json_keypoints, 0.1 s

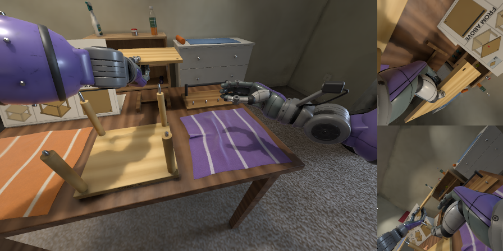R 539 -190 179, 26 97 0, 97 -26 0, 47, tips 15 16 124, 21 77 126, 4 78 126, -13 78 122. L 750 48 218, 92 -27 29, -31 -2 95, 5, tips 15 -42 123, 20 -62 124, 4 -62 125, -12 -59 120. Base. Head -12 40. Camera 228 -18 348, 75 -16 -64, -21 -98 0
{"right": {"points": [508.3, -306.4, 179.2, 506.8, -181.8, 179.0, 571.4, -199.0, 179.0], "thumb": [15.0, 16.0, 124.1], "index": [21.3, 77.5, 125.8], "middle": [3.6, 78.2, 125.7], "ring": [-12.6, 78.0, 121.6]}, "left": {"points": [640.4, 80.6, 183.2, 746.6, 47.4, 229.8, 754.3, 47.9, 205.9], "thumb": [15.4, -41.6, 123.4], "index": [20.4, -62.0, 124.0], "middle": [4.3, -61.5, 125.0], "ring": [-12.3, -58.7, 120.4]}, "base": [0.0, 0.0, 0.000], "head": [-0.208, 0.698]}

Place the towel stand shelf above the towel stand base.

{"right": {"points": [507.7, -306.5, 179.6, 506.1, -181.9, 179.4, 570.8, -199.1, 179.4], "thumb": [15.0, 15.8, 124.1], "ring": [-12.5, 77.8, 121.6]}, "left": {"points": [635.4, 79.6, 191.1, 741.9, 46.6, 236.5, 748.2, 46.9, 217.5], "thumb": [14.5, -71.7, 106.4], "index": [20.2, -47.7, 119.5], "middle": [4.8, -53.2, 122.3], "ring": [-11.4, -54.8, 118.5]}}
